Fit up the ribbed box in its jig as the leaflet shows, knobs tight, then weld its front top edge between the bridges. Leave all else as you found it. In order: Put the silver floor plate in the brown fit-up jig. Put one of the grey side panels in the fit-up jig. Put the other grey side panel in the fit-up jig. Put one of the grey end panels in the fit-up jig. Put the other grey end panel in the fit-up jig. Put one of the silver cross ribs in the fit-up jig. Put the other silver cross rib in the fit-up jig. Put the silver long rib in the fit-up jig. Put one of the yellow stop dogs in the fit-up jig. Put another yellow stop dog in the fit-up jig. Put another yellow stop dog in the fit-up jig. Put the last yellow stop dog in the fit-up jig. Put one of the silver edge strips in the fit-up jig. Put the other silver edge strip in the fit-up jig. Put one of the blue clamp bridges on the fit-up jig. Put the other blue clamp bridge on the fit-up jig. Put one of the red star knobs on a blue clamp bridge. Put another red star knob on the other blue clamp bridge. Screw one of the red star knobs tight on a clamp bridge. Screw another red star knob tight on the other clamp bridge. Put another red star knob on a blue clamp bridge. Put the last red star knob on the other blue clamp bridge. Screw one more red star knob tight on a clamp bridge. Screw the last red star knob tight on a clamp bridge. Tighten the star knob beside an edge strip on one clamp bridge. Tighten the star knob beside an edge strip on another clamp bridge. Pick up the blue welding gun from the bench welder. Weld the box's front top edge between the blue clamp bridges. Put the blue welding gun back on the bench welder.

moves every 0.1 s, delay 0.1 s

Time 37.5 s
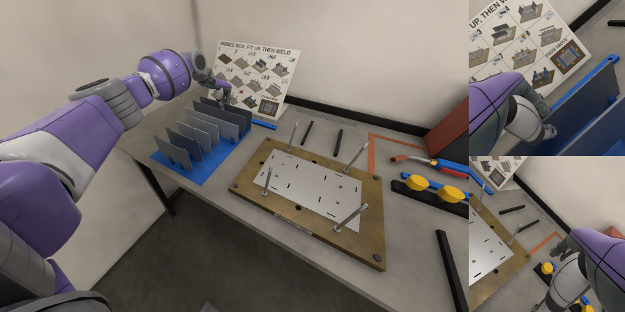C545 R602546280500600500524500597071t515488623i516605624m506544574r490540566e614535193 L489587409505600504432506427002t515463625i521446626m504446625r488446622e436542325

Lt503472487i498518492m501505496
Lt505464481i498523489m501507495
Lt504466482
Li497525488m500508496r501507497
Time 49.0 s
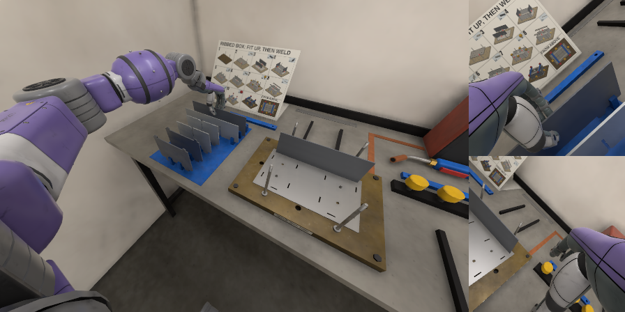C545 R602546279500600500524500597071t515488623i516605624m506544574r490540566e614535193 L482586398504600505432506427022t515472624i521435625m504435625r488434621e420540319

hold
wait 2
Lt500497500i500502500m500503500r500502500
Lt500495500i500504500m500505500r500505500
Lm500505500
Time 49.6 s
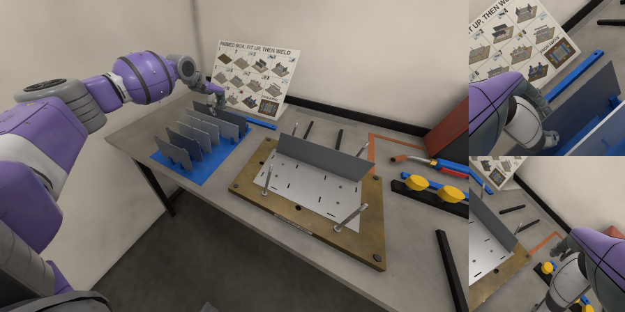C545 R602546279500600500524500597071t515488623i516605624m506544574r490540566e614535193 L482586398504600505432506427021t515471624i521435625m504436625r488435621e420540319

Lt499496500i500504500m500505500r500505500
Lt499496500i500504500m500505500r500505500
Li500504500m500505500r500505500
Lt500496500i500504500m500505500r500505500
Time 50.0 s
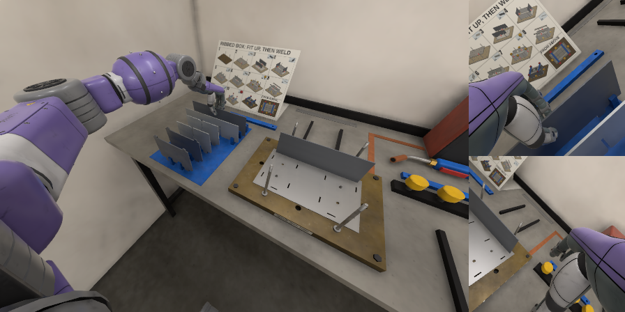C545 R602546279500600500524500597071t515488623i516605624m506544574r490540566e614535193 L482586398504600505432506427010t515466624i521440625m504442626r488441622e420540319

Lt500496500i500505500m500505500r500505500
Lt500496500i500505500m500504500r500505500
Lt500496500i500505500
Lt501493497i500504498m500502498r500505500
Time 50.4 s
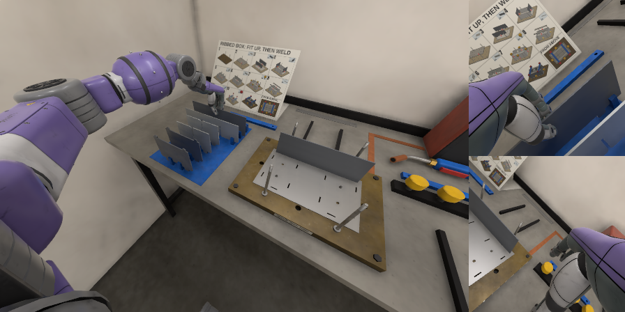C545 R602546279500600500524500597071t515488623i516605624m506544574r490540566e614535193 L482586398504600505432506427001t515462625i521445626m504448626r488447622e420540319

Lt503479491i499511495m500506497
Lt504467482i498518490m501509494
Lt505466481i498520490m501510494
Li497521490m501511494r501506497
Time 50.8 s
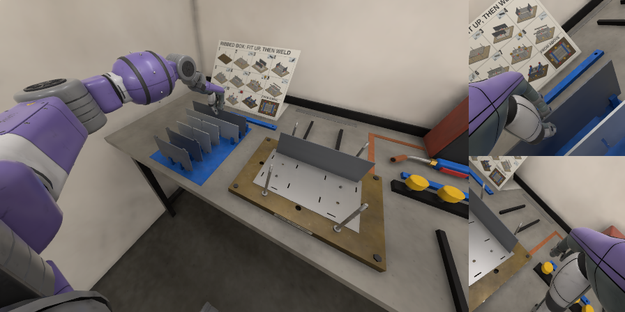C545 R602546279500600500524500597071t515488623i516605624m506544574r490540566e614535193 L482586398504600505432506427000t516460624i522446625m504449625r488451622e420540319

R500500500 Lt502467482
L500498500
L500493500
L500487500
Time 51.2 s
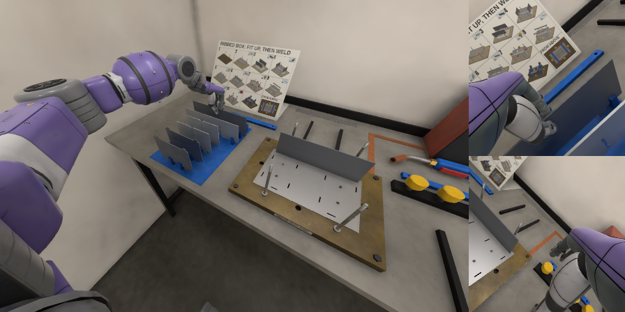C545 R602546279500600500524500597071t515488623i516605624m506544574r490540566e614535193 L482586398504600505432506427000t517459623i521447625m507449625r488452622e420540319

L500478500
L500472500
L501459500
L501451499
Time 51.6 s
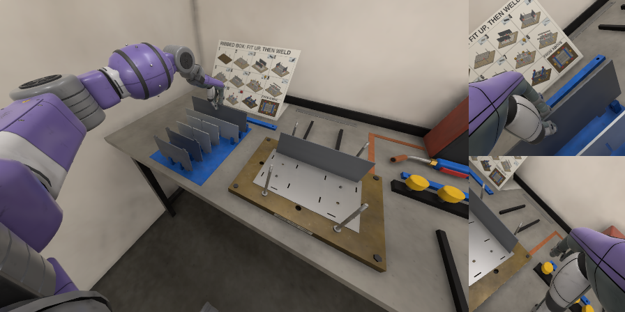C545 R602546279500600500524500597071t515488623i516605624m506544574r490540566e614535193 L482580398504600505432506427000t517459623i521446625m507449625r488453621e420538319

L504445495e504480503
L509450487e502479502
L518464474
L526481463499500501500
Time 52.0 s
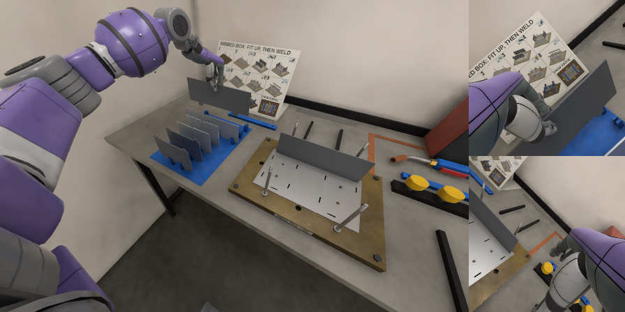C545 R602546279500600500524500597071t515488623i516605624m506544574r490540566e614535193 L484559396504600505432507427000t517459623i521446626m507450625r488454621e421530320

L531491456
L532498454
L532501453
L532501453
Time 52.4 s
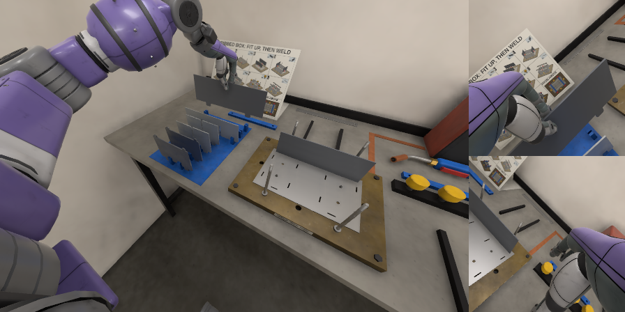C545 R602546279500600500524500597071t515488623i516605624m506544574r490540566e614535193 L495555380503600505432506427000t517459623i521446626m507450625r488454621e418529319

L531500455t501467482i498521488e504497502
L532500455e511496505
L533500454e515498507
L532502454e518498508
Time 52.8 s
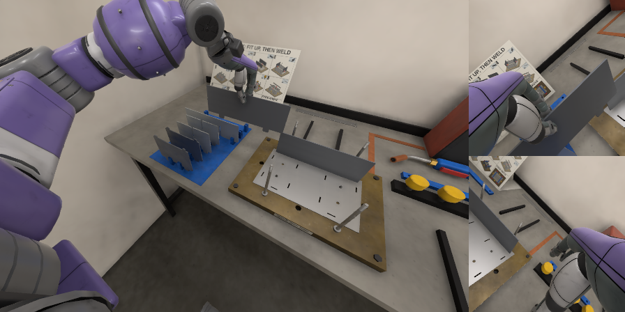C545 R602546279500600500524500597071t515488623i516605624m506544574r490540566e614535193 L508556361504600505432506427000t517459623i522446625m507450625r488454621e420529320

L532501454e522496509
L532500454e528496510
L532500455e532496510
L532500455e537494509
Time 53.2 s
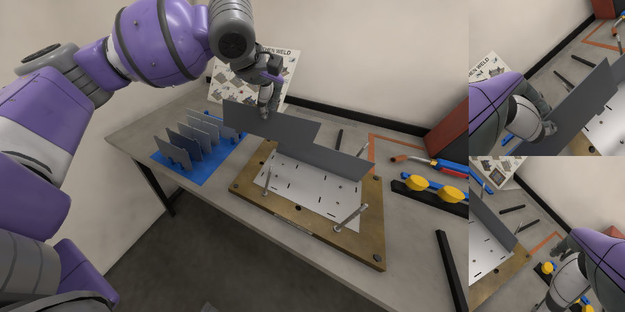C545 R602547279500600500524500597071t515488623i516605624m506544574r490540566e614535193 L521557342503600504432506427000t517459623i522446625m507450625r488454621e429528323

L531500455e540494508
L531501454t500467482i497521489e543496507
L532501453499500500500e547495505
L531502456e549495501
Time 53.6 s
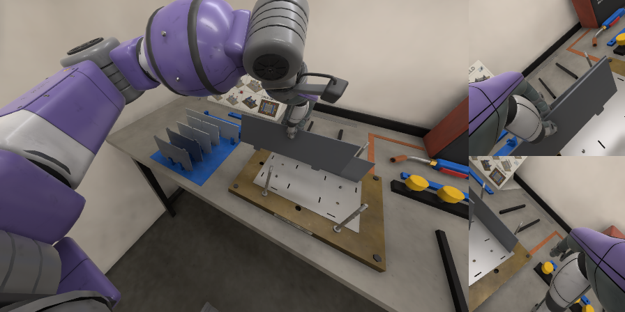C545 R602547279500600500524500597071t515488623i516605624m506544574r490540566e614535193 L534558323503600504432505427000t517459623i522446625m507450625r488454621e445526327

L526516463e541505500
L518531474e528513499
L509541486e515521499
L503538495e503521500
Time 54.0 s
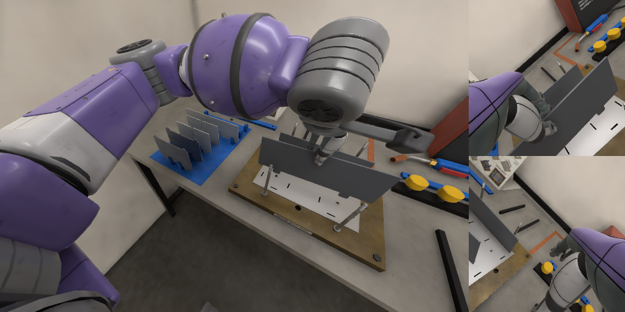C545 R602547279500600500525500597071t515488623i516605624m506544574r490540566e614535193 L545565308503600504433505426000t517459623i522446625m507450625r488454621e462528327

L499529499e498517500
L499517500e498510500
L500506500e499504500
L500501500e499501500
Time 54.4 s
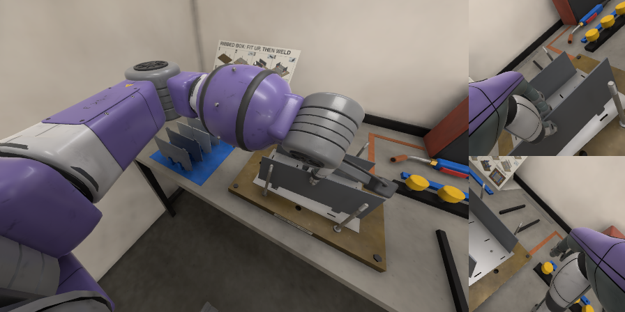C545 R602546279500600500525500597071t515488623i516605624m506544574r490540566e614535193 L546578306503600504432505426000t517459623i522446625m507450625r488454621e463535327

Le499499500
Lt499467482i497521490m498511494
hold
L500498499501501500500
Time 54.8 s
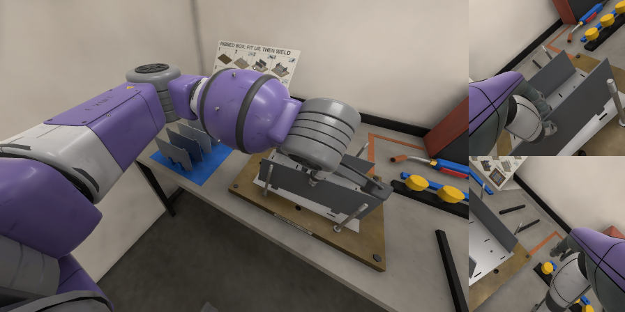C545 R602547280500600500524500597071t515488623i516605624m506544574r490540566e614535193 L546579306503600504432505426000t517459623i522446625m507450625r488454621e463536327

L499498500
L499498500501502499500m497512493
L499499500501503499500
L499499500501504499500
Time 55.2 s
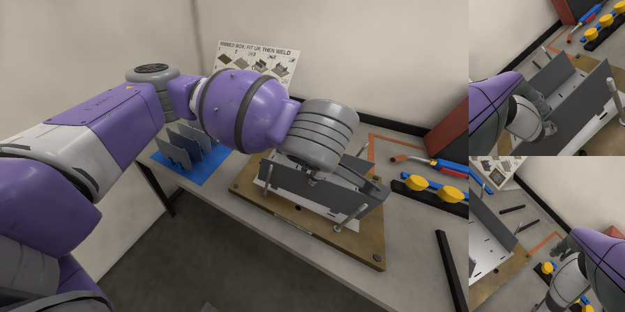C545 R602547279500600500524500597071t515488623i516605624m506544574r490540566e614535193 L546579307504600505431506428000t517459623i522446625m507450625r488454621e462536327

L498499500501504499500t499467482i498522489m500508496r501504498
L499500500
L499501500m501507496
hold
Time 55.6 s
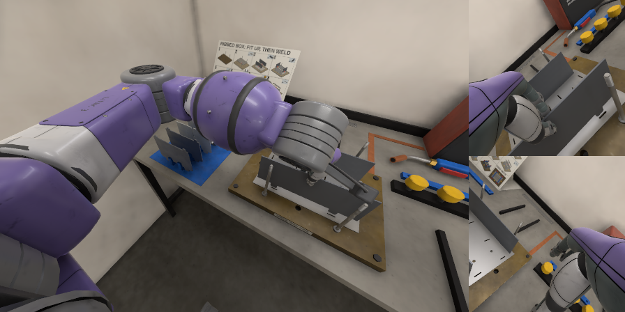C545 R602547280500600500524500597071t515488623i516605624m506544574r490540566e614535193 L545579307505600506428508431000t516459623i520446625m504450625r488454621e460536327

L500499499
hold
Li499523488r501503499
hold
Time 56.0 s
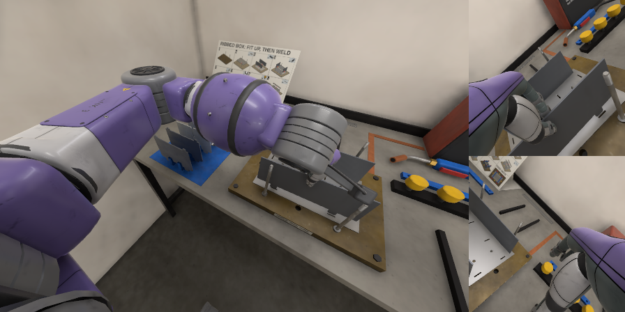C545 R602547279500600500524500597071t515488623i516605624m506544574r490540566e614535193 L545580306505600506428508431000t516459623i520446625m504450625r488454621e460537327

hold
L500498500500501500500
L500499500500503499500
L500500499t499468483
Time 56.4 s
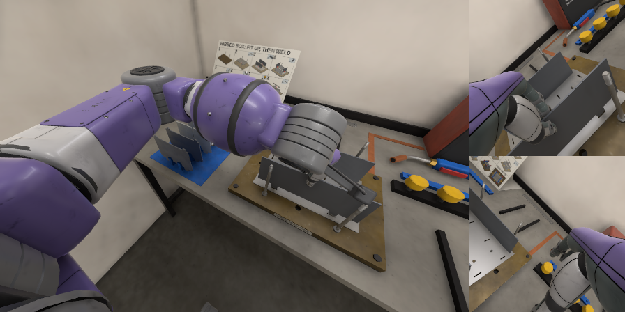C545 R602547279500600500524500597071t515488623i516605624m506544574r490540566e614535193 L545580307506600506427508432000t516459623i521446625m504450625r489453621e460537327

L500501499500502499500
hold
L500499500
hold
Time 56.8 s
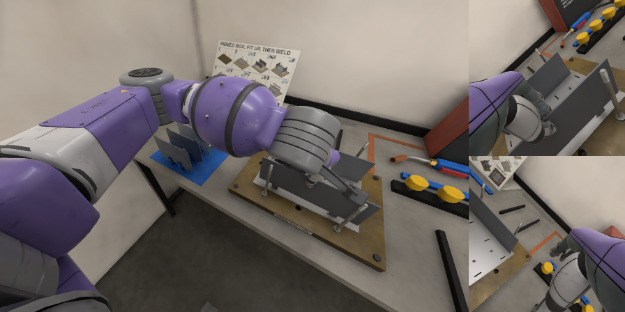C545 R602547280500600500524500597071t515488623i516605624m506544574r490540566e614535193 L545581306507600505426509434000t516459623i521446625m504450625r489453621e459538327

hold
L500497500500498500500
L500497500501497500500
hold
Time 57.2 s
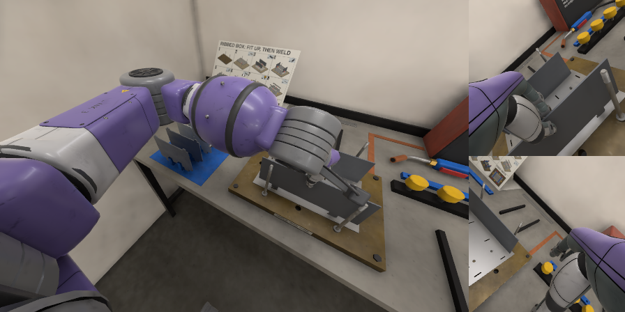C545 R602547279500600500524500597071t515488623i516605624m506544574r490540566e614535193 L545581306507600506427509432000t516459623i521446625m504450625r489453621e459538327

L500500499501499500500
hold
hold
L500498500
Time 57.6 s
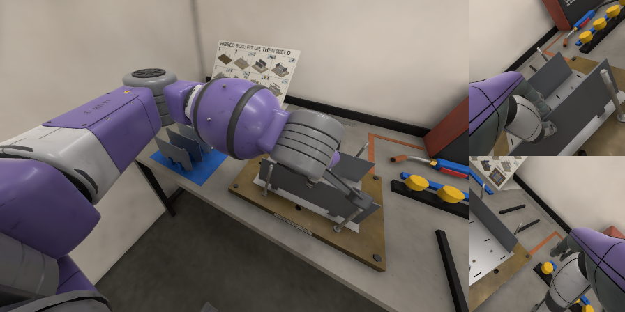C545 R602547279500600500524500597071t515488623i516605624m506544574r490540566e614535193 L545581306507600507428510431000t516459623i521446625m504450625r489453621e460538327

hold
hold
L500499500500499501500
Lt498468483
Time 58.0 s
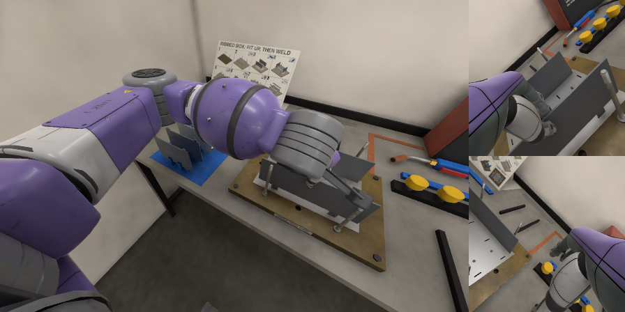C545 R602547280500600500524500597071t515488623i516605624m506544574r490540566e614535193 L546581306507600507428509431000t516459623i521446625m504450625r489453621e460538327

L500501500
L500502500
L500503500
L500503500
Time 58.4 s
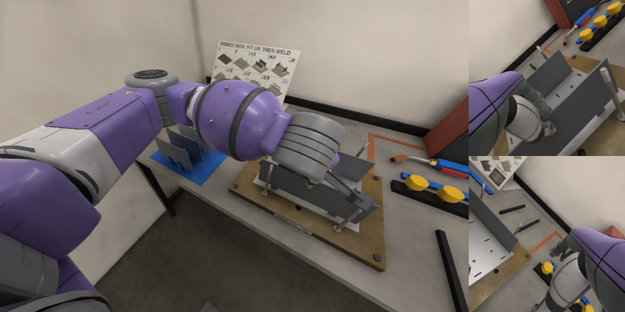C545 R602547279500600500524500597071t515488623i516605624m506544574r490540566e614535193 L546582306506600507428509431000t516459623i521446625m504450625r489453621e461538327

L499504499
L499504499501500499500
L499503499502500499500
L499501498
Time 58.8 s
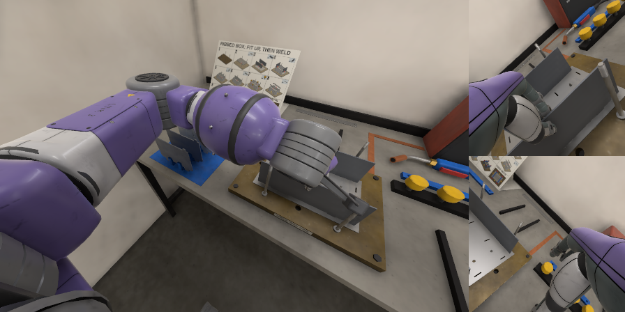C545 R602547279500600500524500597071t515488623i516605624m506544574r490540566e614535193 L545584306506599508428510431000t516459623i521446625m504450625r489453621e460540327

L500499499501500499500e501497500
L500499499
hold
hold
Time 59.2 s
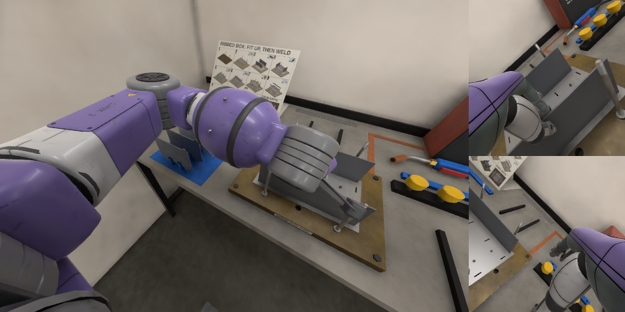C545 R602547279500600500524500597071t515488623i516605624m506544574r490540566e614535193 L545585306507599509429512431000t515459623i521446625m504450625r489453621e461540327

L500500500t498475488i499517492m500506497r500503498
Lt499491497i500506498m500502499r500501499
Lt500501500i499500500m500499500r500499500
Li497499500m500498500r500498500
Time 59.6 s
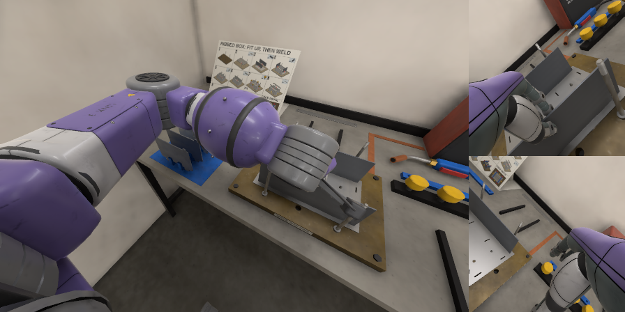C545 R602547279500600500524500597071t515488623i516605624m506544574r490540566e614535193 L545585306507599509429512431000t516461624i523446626m503450625r488453621e460540327

Lt499501500i499498500m500498500r500498500
Lt499501500i499498500m500497500r500497500
Lt499505499i499494499m500493500r500492501
Lt499510500i499490499m500488500r500487501
Lt500508500i500492500r500490500
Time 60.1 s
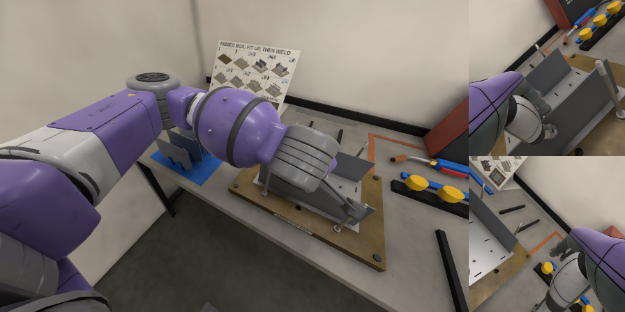C545 R602547280500600500524500597071t515488623i516605624m506544574r490540566e614535193 L545585306507599509429512431004t515463624i521442625m504445625r488449621e461540327

Li500496501r499491500
Lr499494500
hold
L500498500
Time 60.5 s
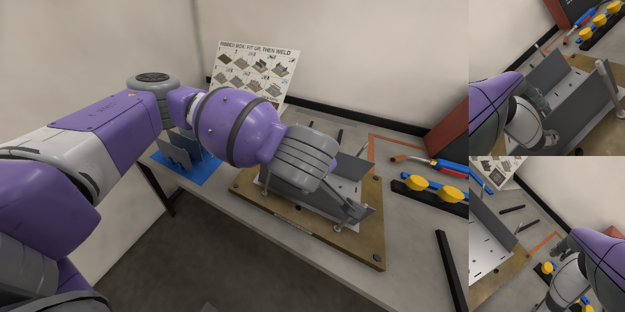C545 R602547279500600500524500597071t515488623i516605624m506544574r490540566e614535193 L545585306507599509428512431021t515471624i521435626m504435625r488436622e461540327

L500493500
L500487500
L500480500
L500473500
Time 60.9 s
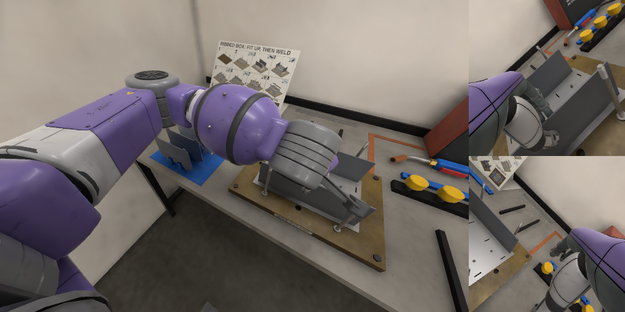C545 R602547279500600500524500597071t515488623i516605624m506544574r490540566e614535193 L545582306507599509429511431021t515471624i521435626m504435625r487434622e461538327

L499461501500500501500e501475501
L494454503499499501500e495469501
L479463511
L463483520499499501500
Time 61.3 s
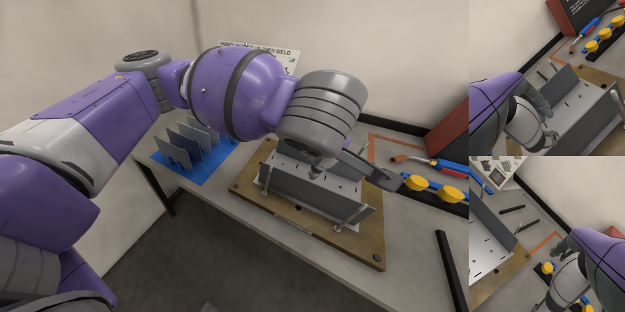C545 R602547279500600500524500597071t515488623i516605624m506544574r490540566e614535193 L544567307507599509429511431021t515471624i521435626m504435625r487434622e460529327

L454497526
L451504527499499500500
L450508526
L449508526499499501500e434505479
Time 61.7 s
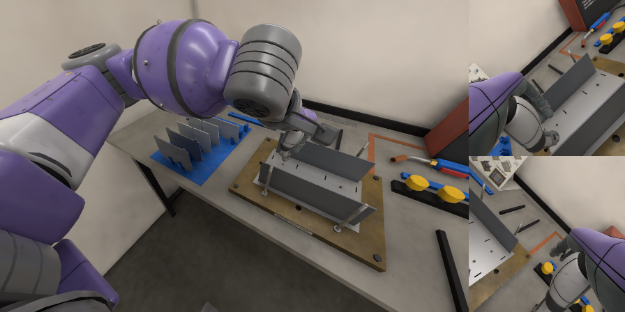C545 R602547279500600500524500597071t515488623i516605624m506544574r490540566e614535193 L528563316506600508430510430021t515471624i521435626m504435625r487434622e438529326

L450508526e438501473
L451508526499499501500e444502469
L451508526e446501464
L451509526499499501500
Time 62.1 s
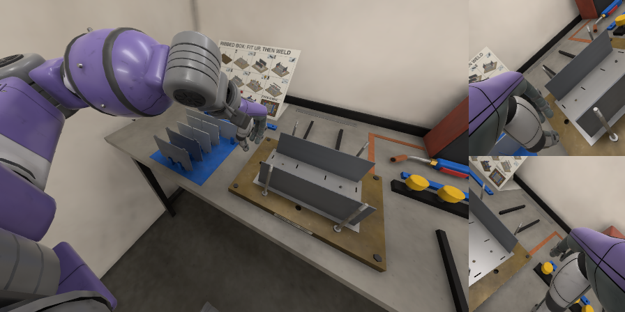C545 R602546279500600500524500597071t515488623i516605624m506544574r490540566e614535193 L507566327505600507430509429021t515471624i521435626m504435625r487434622e412530315

L451507527
L450508527499498501500
L450507527
L449508528
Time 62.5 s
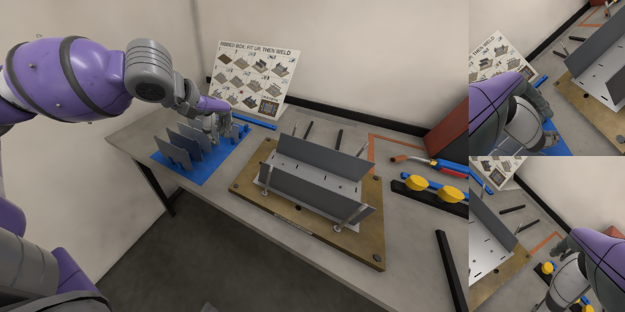C545 R602547280500600500524500597071t515488623i516605624m506544574r490540566e614535193 L486570338504600506431507428021t515471624i521435626m504435625r487434622e394531300

L451508527499499500500
L451509526
L455513524e489501481
L461518520500499501500
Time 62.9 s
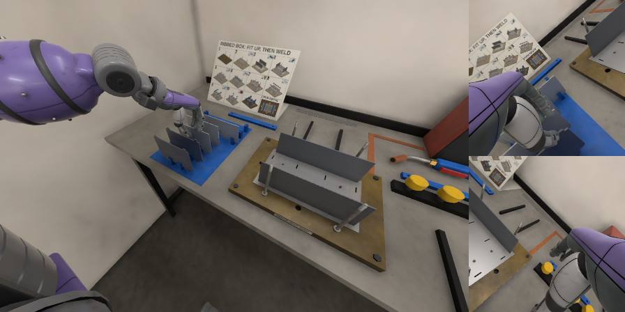C545 R602547279500600500524500597071t515488623i516605624m506544574r490540566e614535193 L466574349505600504432506427021t515471624i521435626m504435625r487434622e385529287

L476522513
L491525504
L500520500
L501515500
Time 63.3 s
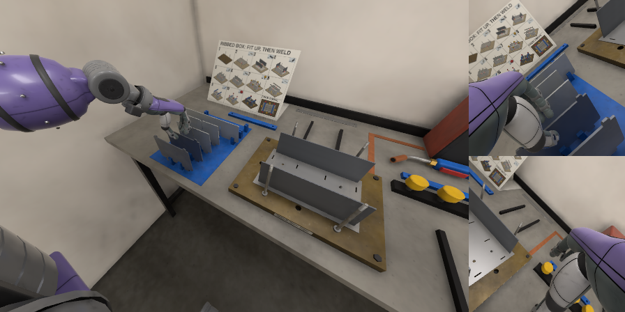C545 R602546279500600500525500597071t515488623i516605624m506544574r490540566e614535193 L455582354504600504433506426021t515471624i521435626m504435625r487434622e383529283

L500509500
hold
hold
hold
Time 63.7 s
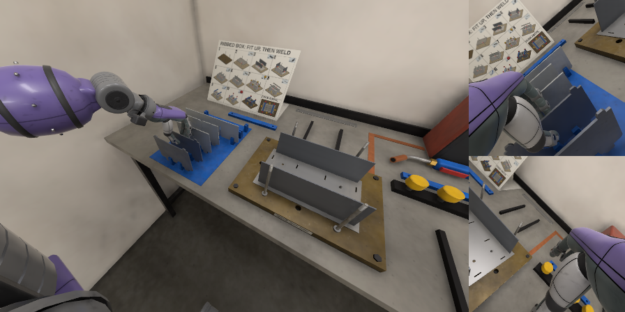C545 R602547279500600500524500597071t515488623i516605624m506544574r490540566e614535193 L455586354504600504433506426021t515471624i521435626m504435625r487434622e384529283

Lt500496500i500507499m500505500r500506500
hold
Lr500506500
Lt499497500i500504500m500505500r500506500
Lt499497500i500504500m500505500r500506500
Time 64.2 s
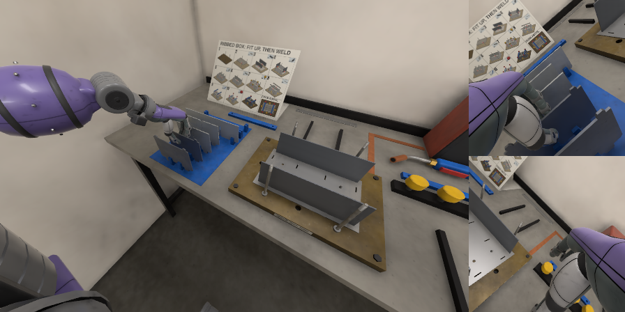C545 R602547279500600500524500597071t515488623i516605624m506544574r490540566e614535193 L455586354504600504433506426012t516468624i521441625m504440625r487440622e383529283

Lm500505500r500506500
Lt500497500i500503500m501505500r500506499
Lt500497500i500499500m500505500
Lt500496500m500504500
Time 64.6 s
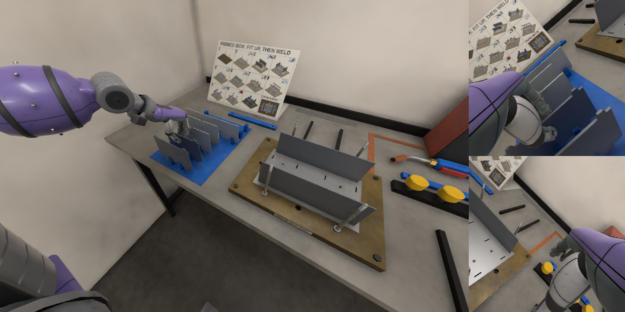C545 R602547279500600500524500597071t515488623i516605624m506544574r490540566e614535193 L455586354504600505433506426005t515465624i521444625m504446625r487447622e383529283

Lt500496500
Lt500496500m500500499
Lt501488496i500507498m501505498r500502500
L500497500t503476489i499515494m501509495
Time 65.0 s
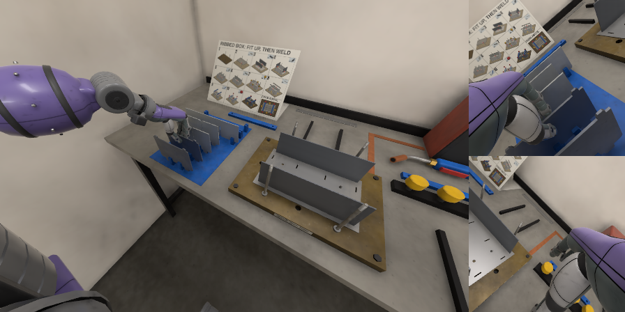C545 R602547279500600500524500597071t515488623i516605624m506544574r490540566e614535193 L455586354504600504433506426001t515462624i521443625m504448626r487449621e383529283

L500491500t505467481i499521490m501513493
L501483500i499519491m501513493r501505498
L500477500i500520491m502514493r501506497
L500467500500502500500
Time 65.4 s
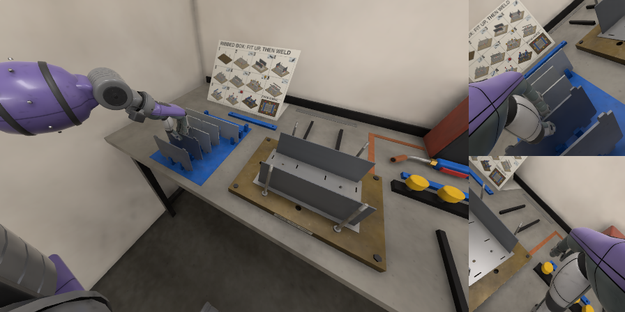C545 R602547279500600500524500597071t515488623i516605624m506544574r490540566e614535193 L455583354504600504433506426000t516458623i521445625m501449625r487451621e383529283

L500456500500507500500r501504498
L501447500500511500500t502470483i501522489m501511493
L503443500500514500500
L511446497499516500500t500471485i501523489m501511494
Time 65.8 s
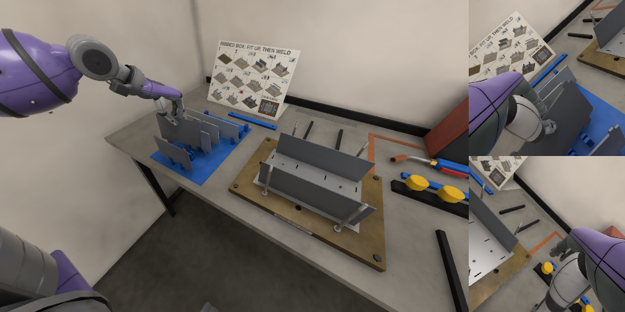C545 R602546279500600500524500597071t515488623i516605624m506544574r490540566e614535193 L455567354504600504427506432000t518457622i518444625m504451625r488456619e384528284

L523454492499517500500
L536466487500517500500t498471484m503509495r500501500
L546480484500517500500
L552489481500516500500
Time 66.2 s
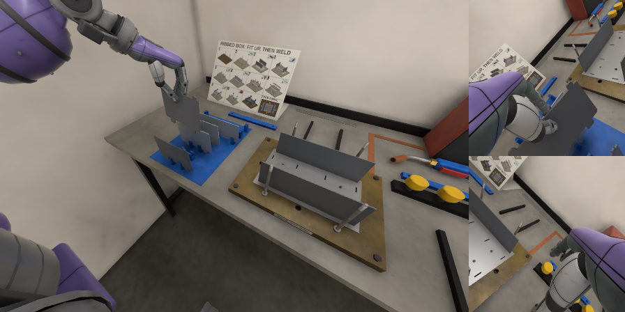C545 R602547279500600500524500597071t515488623i516605624m506544574r490540566e614535193 L463548351505600503413506451000t519458623i522445625m503451625r488455620e389528293

Re500500501 L554495480500515500500t497470483i498522489m501510494r501503499e525497529
L553497480500514500500e527496528
L553497480500514500500e530497528
L552498481499514500500t495470484r500501500e533498529
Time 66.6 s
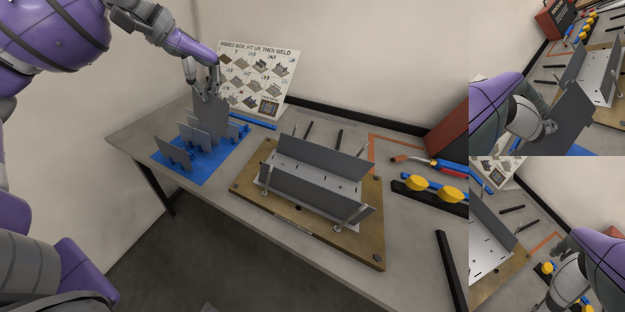C545 R602547279500600500525500597071t515488623i516605624m506544574r490540566e614535193 L485545343505600502404505471000t520458623i520445625m508451625r489456619e399527305

L554497481499514499500e537496528
L553496481500513499500e538495525
L553496480500514499500e543495524
L553497480500514499500e547496522
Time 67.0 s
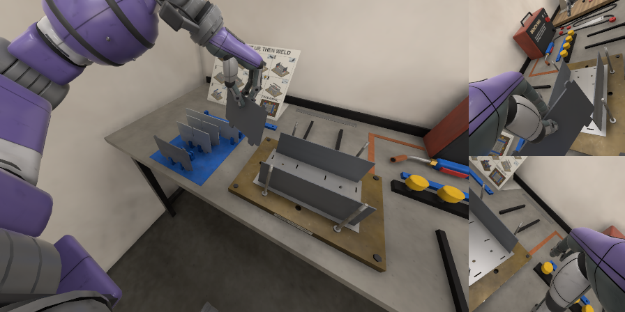C545 R602547279500600500525500597071t515488623i516605624m506544574r490540566e614535193 L507545335505600500401505490000t519458623i520445625m508451625r488457620e415526317

L552497481500514499500t494470483e549496519
L552497481500514500500e551497516
L552497481500514500500e551495512
L554497480500514499500e555496509
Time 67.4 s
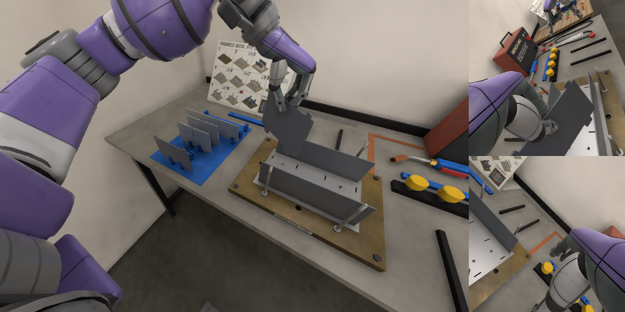C545 R602547279500600500525500597071t515488623i516605624m506544574r490540566e614535193 L529544327505600499401505511000t519458623i520445625m508451625r488457620e434524325

Re500499499 L553496480500514499500t493470484r500501499e554495504
L553497480500514499500e555495500
Re500498497 L553496480500514499500
L553498480500513500500
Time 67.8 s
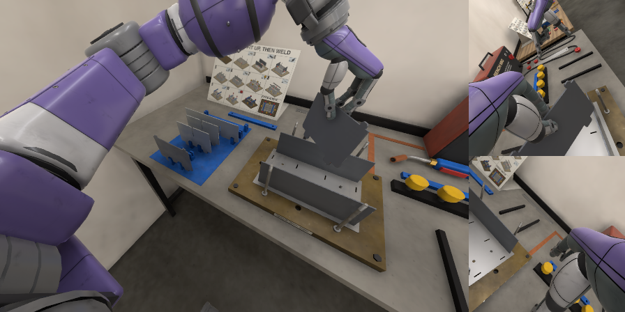C545 R602547280500600500524500597071t515488623i516605624m506544574r490540566e614535193 L551543319505600498405506531000t519458623i520445625m508451625r488457619e458523327

L552498480500514500500t492470483m497511494e559495487
Re500499500 L551497481501514499500
L548507482501515499500
L538520486500516499500
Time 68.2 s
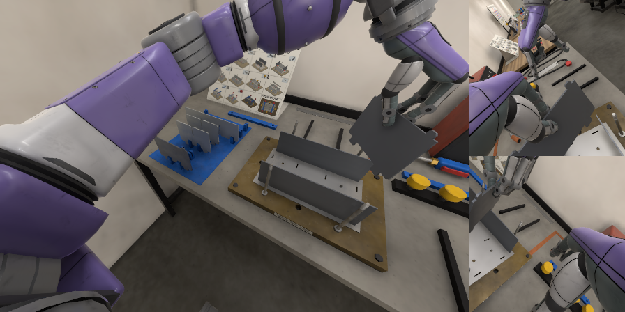C545 R602546279500600500525500597071t515488623i516605624m506544574r490540566e614535193 L572541311504600496413505549000t519459623i520446625m508451625r488457619e482519321

L521541493500515499500
L506543499500511499500t491470483m497511493r501502499
L500530501
L499515500
